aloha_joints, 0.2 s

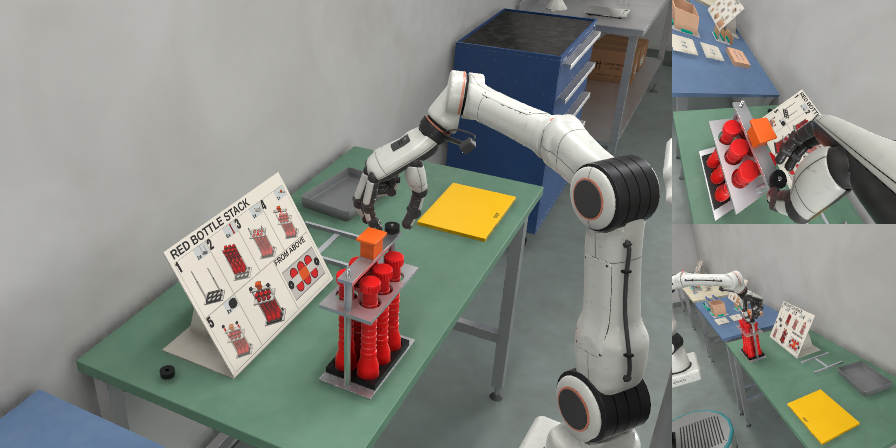R joints 33 4 90 9 90 -104, 549 -167 300, 0 -1 -100, 79 61 0, 41, tips 22 35 176, 34 97 178, 9 98 178, -14 57 94, -30 56 84. Torso joints 455. Base. Camera -76 1024 1052, 47 -73 -49, -84 -54 0
[0.584, 0.064, 1.563, 0.156, 1.571, -1.808, 0.30, 0.022, 0.035, 0.176, 0.034, 0.097, 0.178, 0.009, 0.098, 0.178, -0.014, 0.057, 0.094, -0.030, 0.056, 0.084, 0.455, 0.000, 0.000, 0.000]

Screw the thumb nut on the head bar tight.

[0.587, 0.223, 1.376, 0.027, 1.916, -2.236, 0.30, 0.022, 0.035, 0.176, 0.034, 0.097, 0.178, 0.009, 0.097, 0.178, -0.014, 0.057, 0.093, -0.030, 0.056, 0.084, 0.455, 0.000, 0.000, 0.000]
